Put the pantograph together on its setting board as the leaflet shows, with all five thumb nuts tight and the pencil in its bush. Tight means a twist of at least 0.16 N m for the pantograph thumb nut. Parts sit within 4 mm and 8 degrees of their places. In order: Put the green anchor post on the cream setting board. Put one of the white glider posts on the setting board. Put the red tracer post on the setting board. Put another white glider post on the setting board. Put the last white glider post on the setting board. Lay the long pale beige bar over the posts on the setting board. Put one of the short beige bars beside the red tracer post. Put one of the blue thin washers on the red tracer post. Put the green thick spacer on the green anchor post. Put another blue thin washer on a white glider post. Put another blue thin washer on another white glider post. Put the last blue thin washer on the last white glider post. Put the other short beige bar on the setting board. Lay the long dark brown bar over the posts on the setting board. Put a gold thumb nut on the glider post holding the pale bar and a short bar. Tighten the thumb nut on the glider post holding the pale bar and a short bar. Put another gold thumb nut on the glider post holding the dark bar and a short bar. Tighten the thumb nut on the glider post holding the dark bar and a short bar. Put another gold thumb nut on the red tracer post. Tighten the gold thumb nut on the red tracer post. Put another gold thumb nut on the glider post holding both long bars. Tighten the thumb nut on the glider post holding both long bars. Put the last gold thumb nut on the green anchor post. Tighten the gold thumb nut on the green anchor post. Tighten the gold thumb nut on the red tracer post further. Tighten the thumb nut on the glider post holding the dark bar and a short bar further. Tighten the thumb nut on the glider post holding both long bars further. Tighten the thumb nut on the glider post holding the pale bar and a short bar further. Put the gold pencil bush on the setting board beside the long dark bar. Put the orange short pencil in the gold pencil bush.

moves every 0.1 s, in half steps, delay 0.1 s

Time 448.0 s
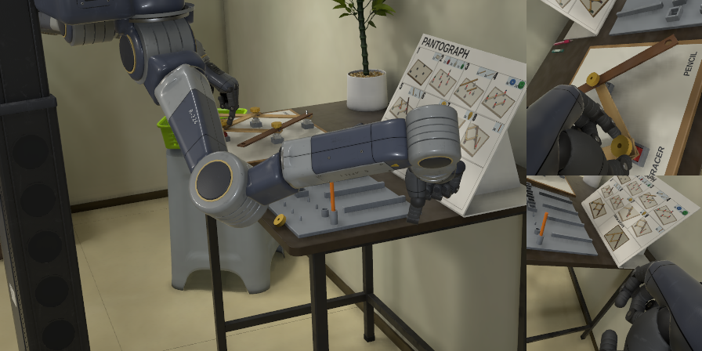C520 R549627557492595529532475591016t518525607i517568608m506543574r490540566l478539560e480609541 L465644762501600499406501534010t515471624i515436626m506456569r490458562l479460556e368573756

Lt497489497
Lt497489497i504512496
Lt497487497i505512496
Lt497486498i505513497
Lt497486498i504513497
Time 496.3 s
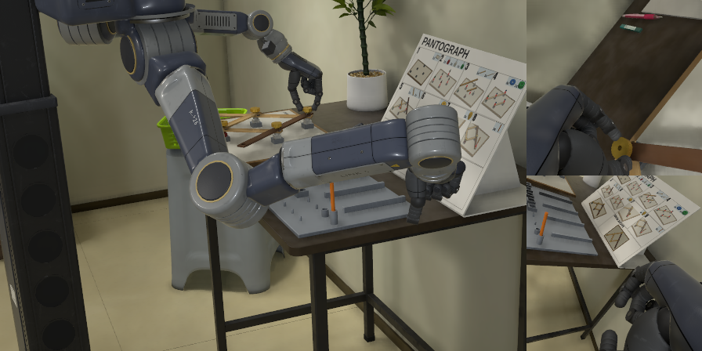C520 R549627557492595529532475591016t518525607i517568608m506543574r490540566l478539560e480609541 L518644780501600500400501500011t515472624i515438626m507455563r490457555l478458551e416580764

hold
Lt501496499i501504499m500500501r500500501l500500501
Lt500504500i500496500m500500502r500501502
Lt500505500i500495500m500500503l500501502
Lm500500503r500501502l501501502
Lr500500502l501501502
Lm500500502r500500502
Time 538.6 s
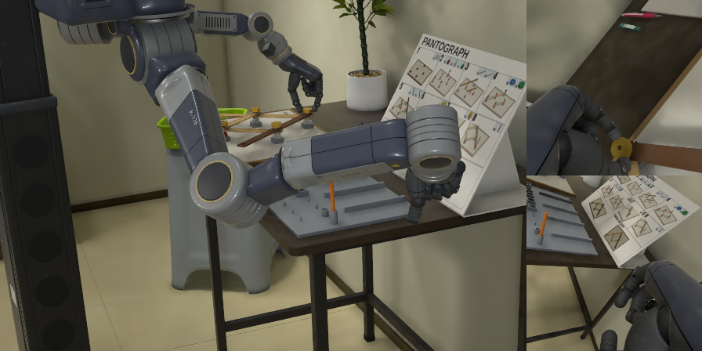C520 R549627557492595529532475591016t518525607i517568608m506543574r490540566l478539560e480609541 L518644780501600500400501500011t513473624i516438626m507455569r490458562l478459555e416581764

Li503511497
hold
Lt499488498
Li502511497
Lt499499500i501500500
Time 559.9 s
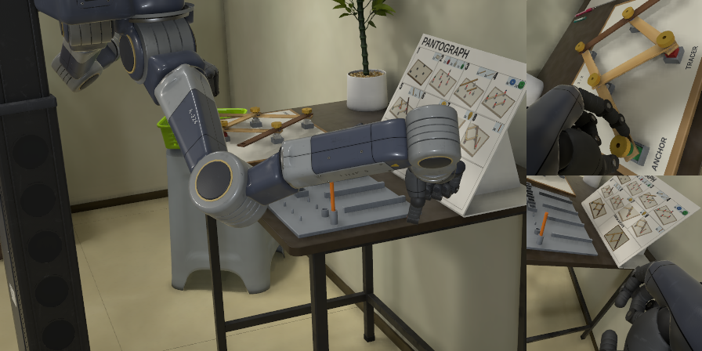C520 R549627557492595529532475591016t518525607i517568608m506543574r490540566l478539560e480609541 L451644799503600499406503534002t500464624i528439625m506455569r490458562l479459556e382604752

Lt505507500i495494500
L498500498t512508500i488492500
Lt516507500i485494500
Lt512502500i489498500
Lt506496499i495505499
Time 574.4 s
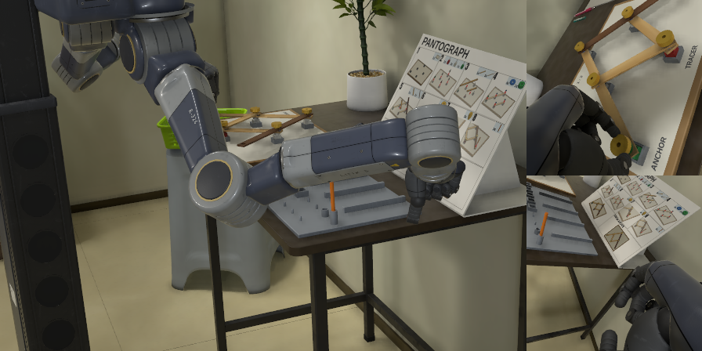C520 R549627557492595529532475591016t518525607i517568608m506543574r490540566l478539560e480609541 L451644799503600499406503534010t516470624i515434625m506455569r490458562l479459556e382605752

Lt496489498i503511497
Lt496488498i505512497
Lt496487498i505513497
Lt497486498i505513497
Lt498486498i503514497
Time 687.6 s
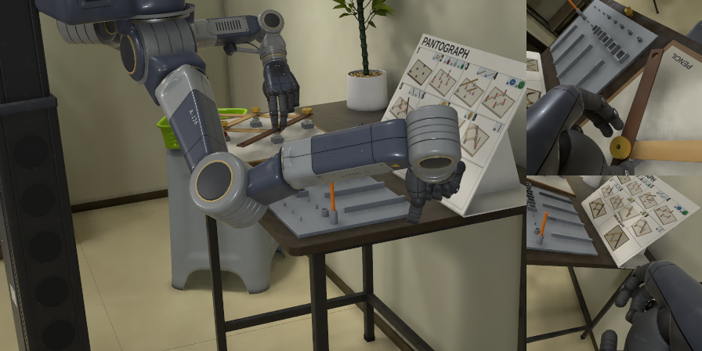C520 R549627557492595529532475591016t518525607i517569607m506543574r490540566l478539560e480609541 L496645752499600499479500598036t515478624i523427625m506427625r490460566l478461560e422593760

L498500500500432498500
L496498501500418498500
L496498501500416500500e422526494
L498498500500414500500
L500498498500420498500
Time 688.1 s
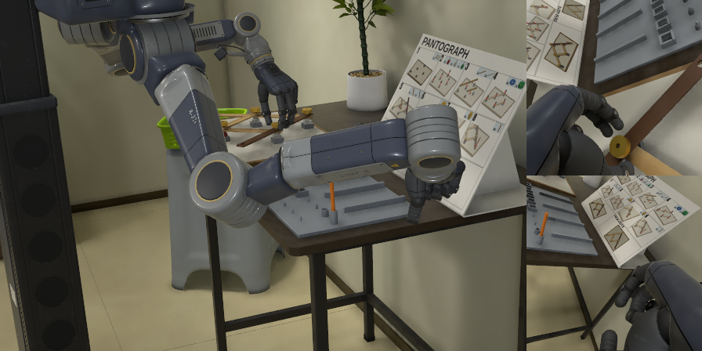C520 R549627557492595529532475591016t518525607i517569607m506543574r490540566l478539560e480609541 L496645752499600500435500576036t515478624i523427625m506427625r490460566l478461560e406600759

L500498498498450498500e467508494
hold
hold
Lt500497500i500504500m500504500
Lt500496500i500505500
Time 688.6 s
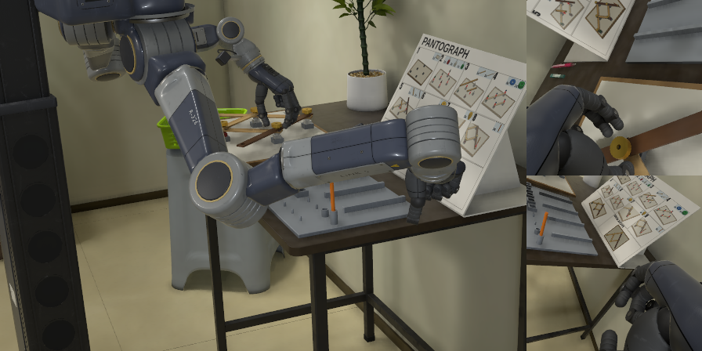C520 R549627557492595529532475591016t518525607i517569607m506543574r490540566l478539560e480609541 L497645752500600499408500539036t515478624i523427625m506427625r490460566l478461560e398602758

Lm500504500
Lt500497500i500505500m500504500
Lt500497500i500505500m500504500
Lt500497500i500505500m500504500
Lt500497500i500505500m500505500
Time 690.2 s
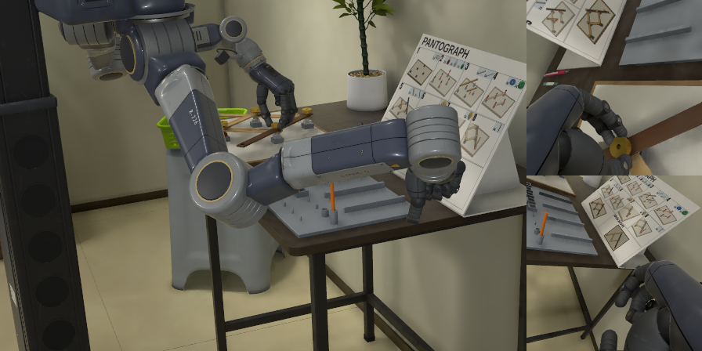C520 R549627557492595529532475591016t518525607i517569607m506543574r490540566l478539560e480609541 L497645752500600499411500546017t516471624i524439625m506439625r491460561l479460556e399601758

L496500499500530500500t501473490i497515495m499512495r500500497l500499498
L496500499500530500500t500472489i497516494r500499497l500499498
L496498499500530500500l500499498
L496500499500528500500t498473490l500499498
L498500500500522500500
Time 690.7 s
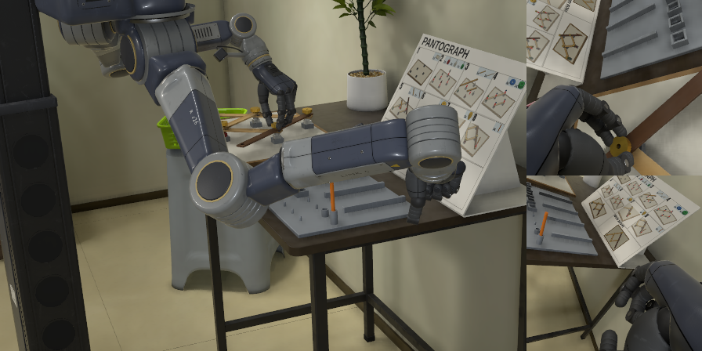C520 R549627557492595529532475591016t518525607i517569607m506543574r490540566l478539560e480609541 L496645752500600499429500571015t519469624i524438626m505440625r490459557l478458552e405600759

L498498500500514500500t496474490r500498499e515488505
L498498500500510500500
L498500500500510500500
L498500500500510500500t494474490
L498498500500510500500
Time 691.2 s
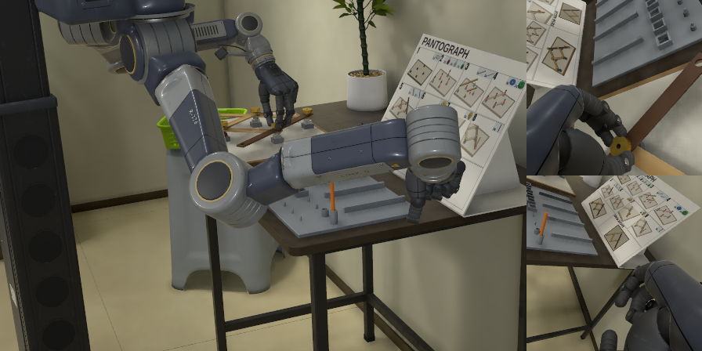C520 R549627557492595529532475591016t518525607i517569607m506543574r490540566l478539560e480609541 L496645752499600499439500579015t520469624i524438625m505440625r490457556l478458551e409598760

L498498500500510500500
L498500500500512500500t493474490
L498500500500512500500
L498500500500510500500t492474490
L498500500500510500500
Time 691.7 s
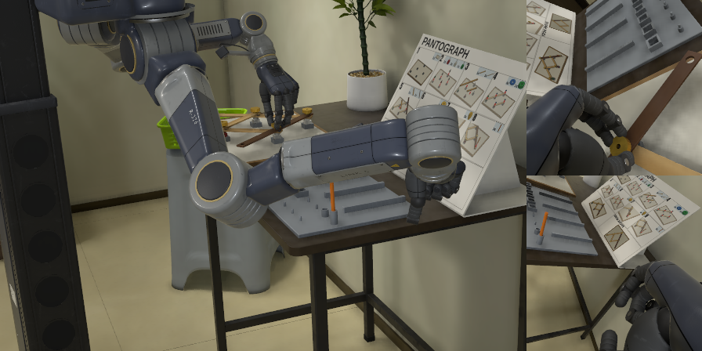C520 R549627557492595529532475591016t518525607i517569607m506543574r490540566l478539560e480609541 L496645752499600499446500584015t520469624i524439625m505440625r490457556l478458551e412597760

L498498500500510500500
L498500500502510500500t492474489m501511495
L498500500500512498500
L498498500500512498500
L498500500500510500500t491474489
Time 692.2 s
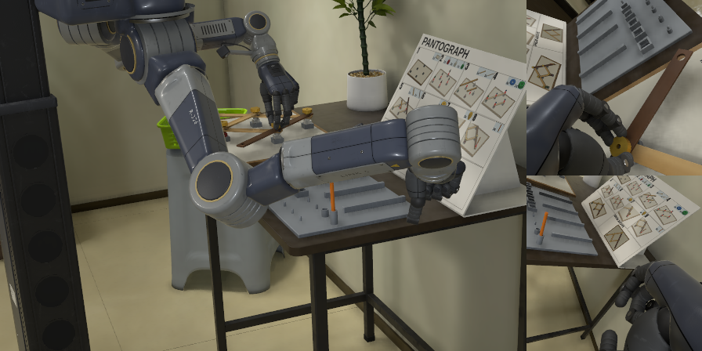C520 R549627557492595529532475591016t518525607i517569607m506543574r490540566l478539560e480609541 L496645752499600499453500588015t518470624i524439625m505440625r490457556l478458551e414597760

L498500500500510500500
L498498500500512500500
L498500500500512500500
L498500500500510500500
L498498500500510500500
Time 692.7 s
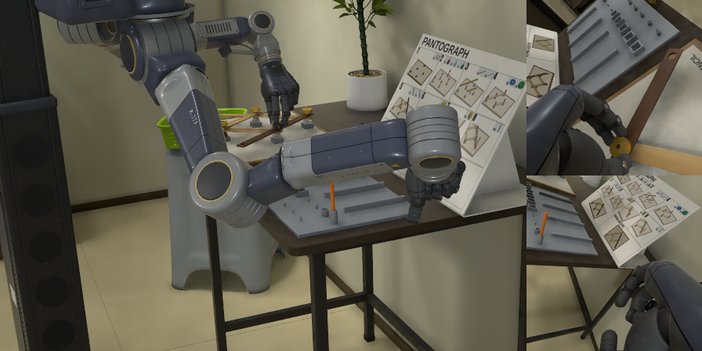C520 R549627557492595529532475591016t518525607i517569607m506543574r490540566l478539560e480609541 L496645752500600499462500593016t516470624i524439625m506440625r490457556l478458551e417596760

L498500500500498500500
hold
hold
hold
hold
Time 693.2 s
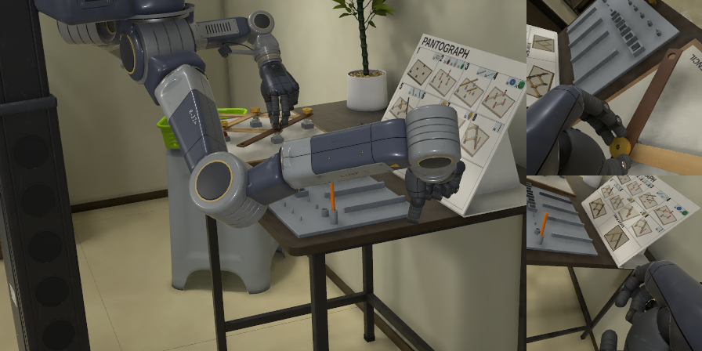C520 R549627557492595529532475591016t518525607i517569607m506543574r490540566l478539560e480609541 L496645752500600499462500592016t515470624i524439625m506439625r490457556l478458551e417596760

Lt496485495i499508497m500507497
Lt505499500i500501500m500501500
Lt506502501i500499500m500498500
Lt505503500i499497500m500497500
Lt503503500i499496500m500496500
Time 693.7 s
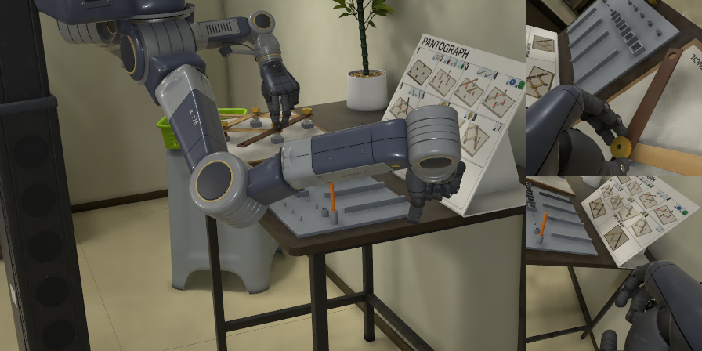C520 R549627557492595529532475591016t518525607i517569607m506543574r490540566l478539560e480609541 L496645752500600499462500592019t512472624i524438626m506438625r490457556l478458551e417596760

Lt502506500i500492500m500492500r500501502l500501501
Lt501507500i500491500m500491500r500501504l501502503
Lt500504500l501502506
Li500497500r500501506l500501504
hold
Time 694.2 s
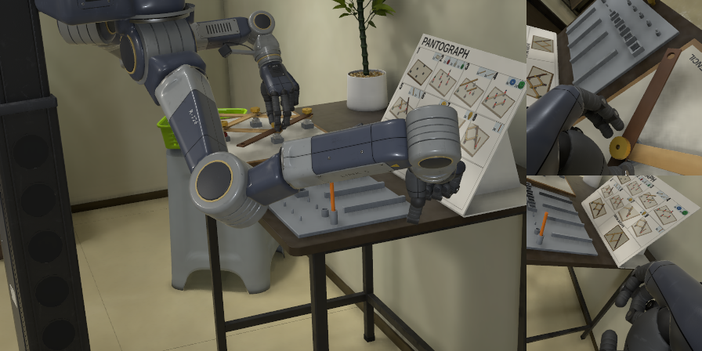C520 R549627557492595529532475591016t518525607i517569607m506543574r490540566l478539560e480609541 L496645752499600499462500593036t515479624i524428625m506428625r490458560l479460555e417596760

Lr499500503l500500502
Lr500500502
Lr500500502
Ll500500502
hold
L498492502500496500500r500501501
L499480504500488500500l501501501
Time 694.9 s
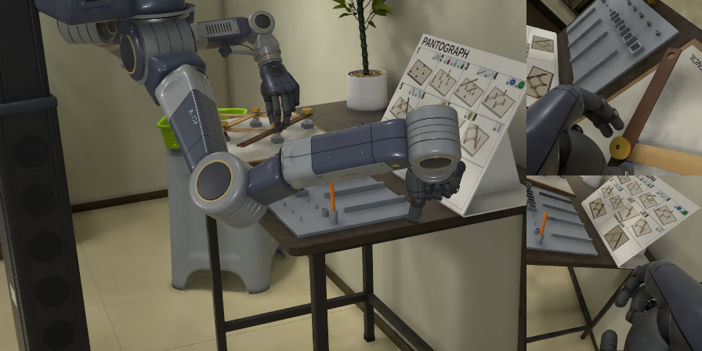C520 R549627557492595529532475591016t518525607i517569607m506543574r490540566l478539560e480609541 L496645752499600499462500593036t515479624i524428626m506428625r490459565l478460559e417596760

L501474504500478500500
L503478505500470500500
L503486507500464498500
L502490509500464498500e471504501
L504492509500464500500e475500501
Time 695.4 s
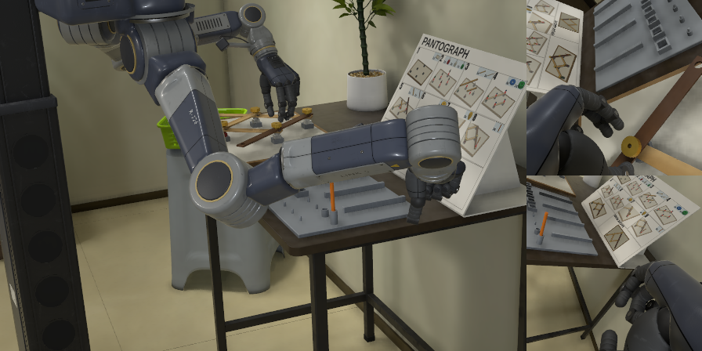C520 R549627557492595529532475591016t518525607i517569607m506543574r490540566l478539560e480609541 L497640753500600499440500580036t515479624i524428626m506428625r490460566l479461560e412596760

L506492511500464500500e479500502
L506494511500464500500t500501501i500499500m501498501e480502500
L506494511500464500500
L506494511500464498500m500499500
L504496511500462498500
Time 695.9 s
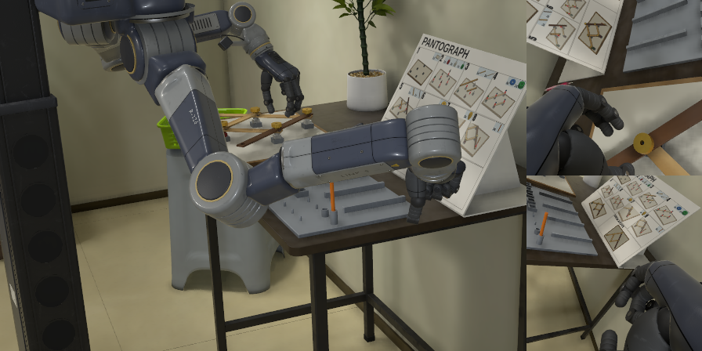C520 R549627557492595529532475591016t518525607i517569607m506543574r490540566l478539560e480609541 L500638756499600499418500558038t515480625i524427626m506426626r490460566l479461560e406597760

L506496511500464500500
L506496511500464500500
L506496511500464500500e487494502
L506498511500464500500e489494502
L506498513500464498500e494496501
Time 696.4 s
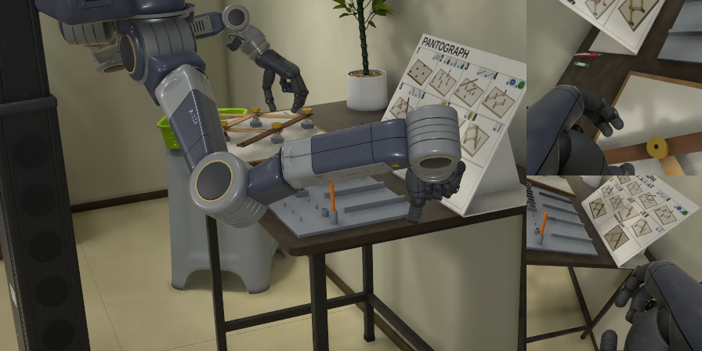C520 R549627557492595529532475591016t518525607i517569607m506543574r490540566l478539560e480609541 L502637759500600499403500523038t515480625i524427626m506426625r490460566l479461560e401597760

L506498511500464498500e496496501
L506498511500464500500
L508498512500464500500
L508498512500462500500
L506498511500462500500
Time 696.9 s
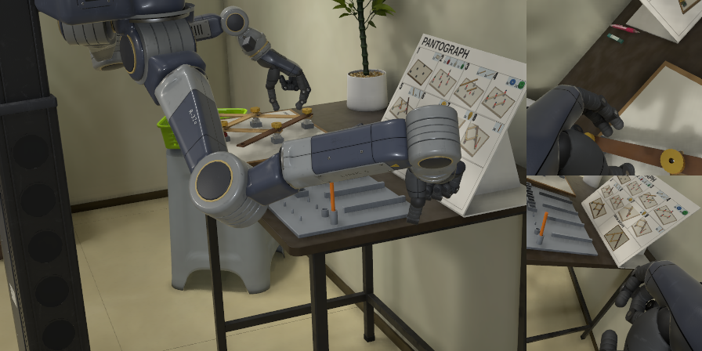C520 R549627557492595529532475591016t518525607i517569607m506543574r490540566l478539560e480609541 L505637763501600499401501489038t515480625i524427626m506426625r490460566l479461560e401596760

L504498511500464500500
L506500511500464500500
L506500511500464500500e518494503
L506498511500464500500
L506498513500464500500
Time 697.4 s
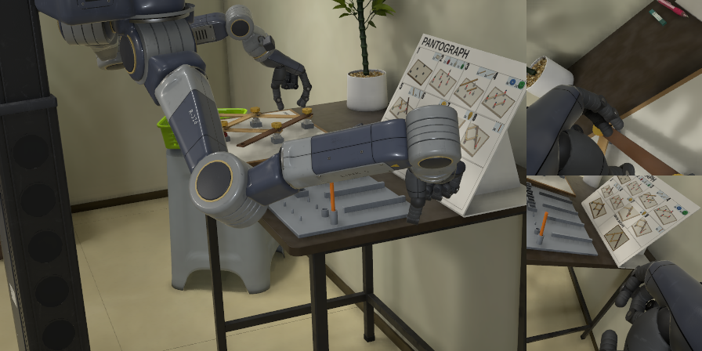C520 R549627557492595529532475591016t518525607i517569607m506543574r490540566l478539560e480609541 L507637767501600499410500456038t515480625i524427626m506426625r490460566l479461560e404596761

L508500512500464500500
L506500511500462500500
L506500511502462500500
L506500511502464500500
L506500511500464500500e535494498
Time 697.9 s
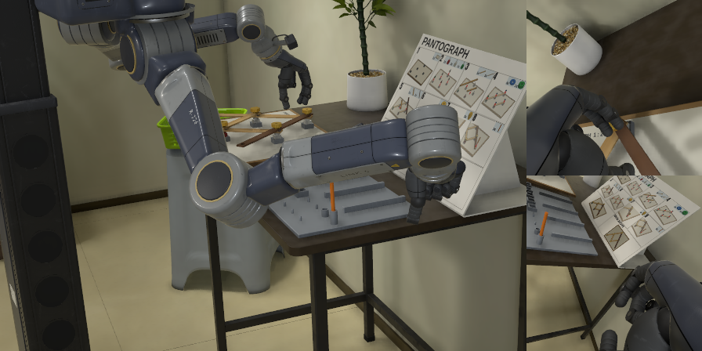C520 R549627557492595529532475591016t518525607i517569607m506543574r490540566l478539560e480609541 L510637770501600500431500428038t515480625i524427626m506426625r490460566l479461560e411597760

L506500511500464500500e535492498
L506500511500464500500e535494496
L506502511500464500500
L506502511500464500500
L506502511500464500500
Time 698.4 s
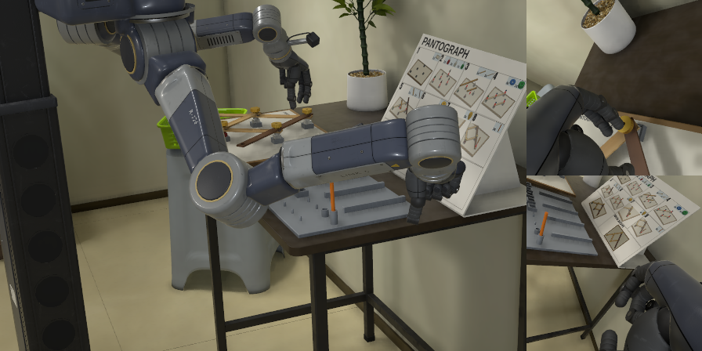C520 R549627557492595529532475591016t518525607i517569607m506543574r490540566l478539560e480609541 L512638774501600500459500409038t515480625i524427626m506426625r490460566l479461560e420596759

L506502511500464500500
L506502511500464500500
L506502511502464500500
L506502511502464500500e543488488
L506504511500464500500
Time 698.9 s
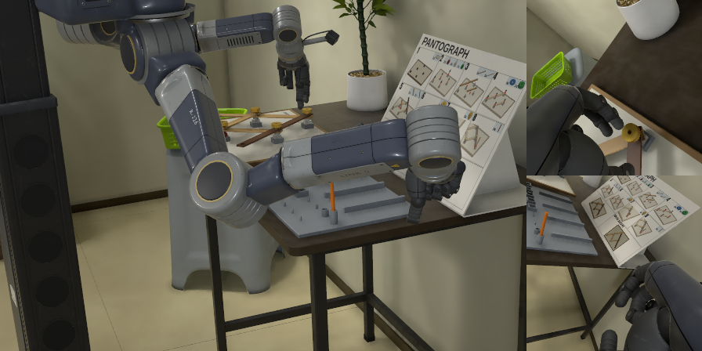C520 R549627557492595529532475591016t518525607i517569607m506543574r490540566l478539560e480609541 L514639777501600500493500400038t515480625i524427626m506426625r490460566l479461560e431595756

L506506511500464500500
L504508511500464500500
L504508509500464500500
L504508509500464500500
L502510509500464500500
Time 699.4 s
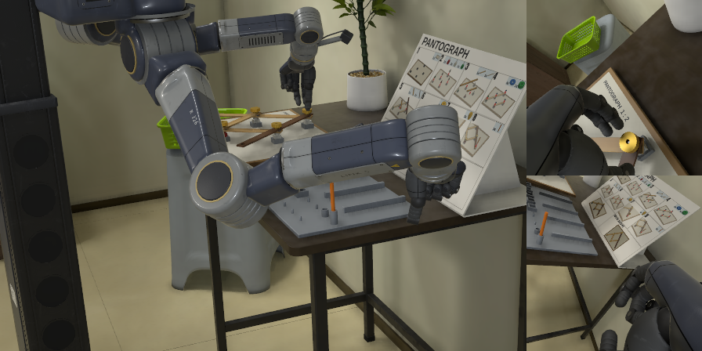C520 R549627557492595529532475591016t518525607i517569607m506543574r490540566l478539560e480609541 L516641780501600500527500404038t515480625i524427626m506426625r490460566l479461560e442593751

L501512506500464500500
L501514504500470500500
L501514504500484500500
L499512504
hold
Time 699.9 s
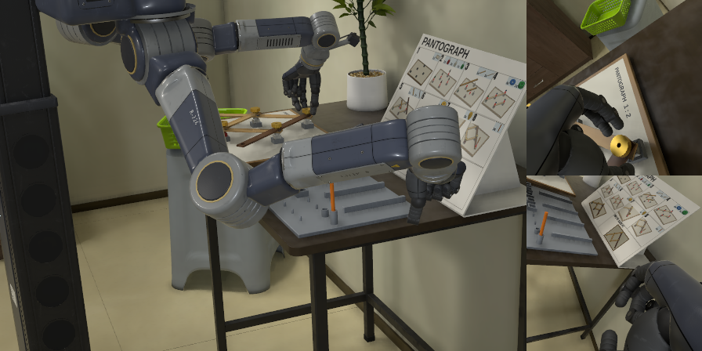C520 R549627557492595529532475591016t518525607i517569607m506543574r490540566l478539560e480609541 L517644782500600500549500413038t515480625i524427626m506426625r490460566l479461560e451592745

hold
hold
hold
L498500502502500498500t500494500i500505500m500504500
Lt500493500
Li500506500m500505500
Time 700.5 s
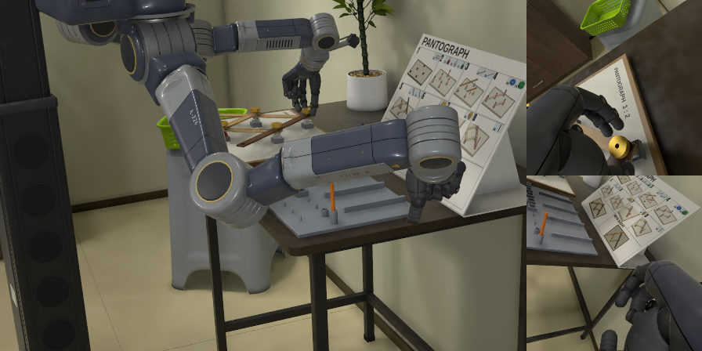C520 R549627557492595529532475591016t518525607i517569607m506543574r490540566l478539560e480609541 L517645782501600501549500413037t515479625i524427626m506427625r490460566l479461560e451592745

Lt500494500i500506500m500505500
Lt500494500i500506500m500505500
Li500506500m500505500
Lt500500499i500506500m500505500
Li500501499m500505500
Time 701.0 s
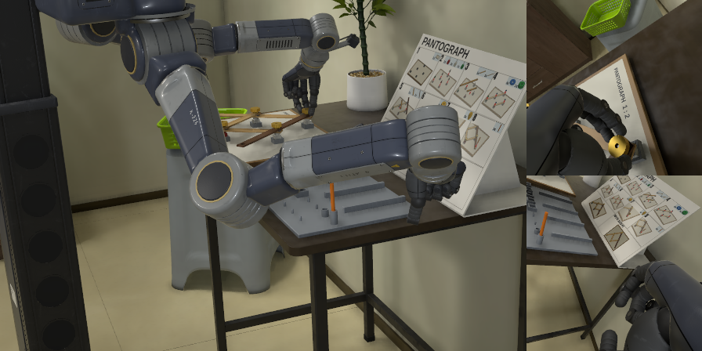C520 R549627557492595529532475591016t518525607i517569607m506543574r490540566l478539560e480609541 L517645782501600501549501413020t515471625i524437626m506435625r490460566l479461560e451592745

Lt501491498i499504499m500502499
Lt502478494i498508497m500505497r500500498l500500498
Lt503469489i498513496m500509495r500500497l501500497
Lt502477492i498511496m500509496
Lt502478492i498512496r500500497l501500497
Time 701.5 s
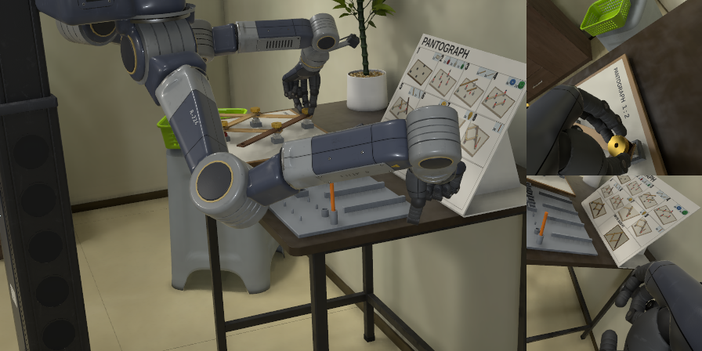C520 R549627557492595529532475591016t518525607i517569607m506543574r490540566l478539560e480609541 L517645782501600501549501413016t515468624i524438626m506436625r490460564l479461558e451592745

Lt502478492m500510496r500500497
Lt502477492l500500497
Lm500511496r500500497
Lt503476491i498513495m499511495l500500498
Lt503475491r500499497l500499498
hold
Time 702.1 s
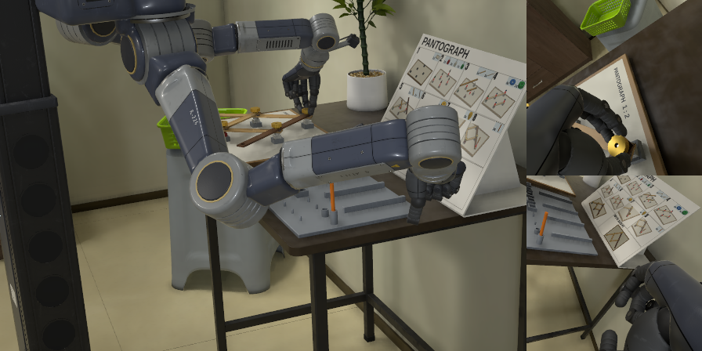C520 R549627557492595529532475591016t518525607i517569607m506543574r490540566l478539560e480609541 L517645782501600501549501413016t515469624i524438625m506436625r491460559l479461554e451592745

L496498501t503474490m500511495
Lt503473490r499499499l500499499
Lt503473489i497513495m500512495r499499499
Lt503472489l500499499
Li497514495r500499499l500499499
Lt503470488i497515495m500513494
